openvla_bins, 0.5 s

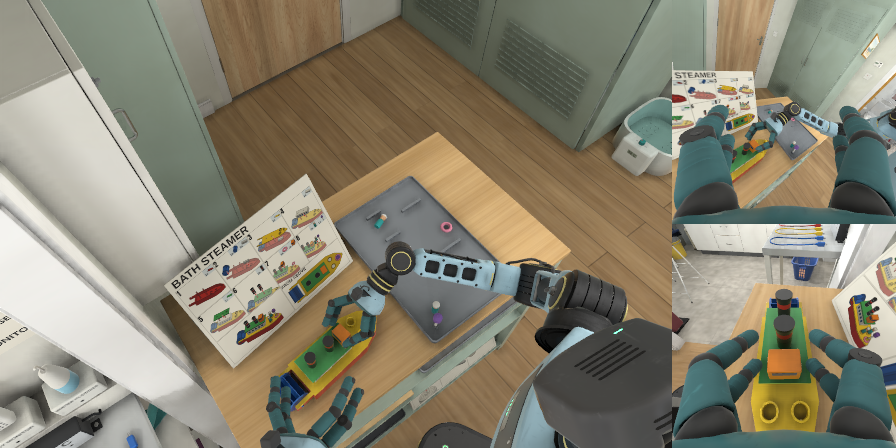R 11 249 1167, -60 78 16, -67 -61 42, 52, tips 19 -34 131, 19 34 131, -19 33 131, -19 -34 131. L -33 264 803, 21 -73 65, 89 -12 -43, 112, tips 19 66 131, 19 -66 131, -19 -66 131, -19 66 131. Base. Camera 1241, -6 -53 -85

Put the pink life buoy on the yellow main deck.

128 128 128 128 128 128 172 128 116 130 128 139 130 128 141 130 128 115 130 128 128 128 128 128 128 255 128 128 128 128 128 128 128 128 128 128 128 128 128 128 128
